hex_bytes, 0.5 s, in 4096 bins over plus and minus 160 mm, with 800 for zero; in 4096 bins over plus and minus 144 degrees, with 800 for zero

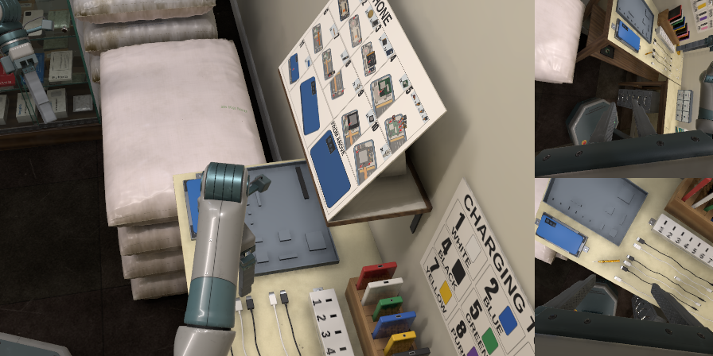R -34 1025 584, 0 100 0, 55 0 -84, 128. L -465 1013 957, 38 71 -59, 39 -71 -59, 36. Base. Camera 1219, 4 79 62, 100 -5 0

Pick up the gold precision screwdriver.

7F48188008008008000007F681A80A802800800B858E79177E0
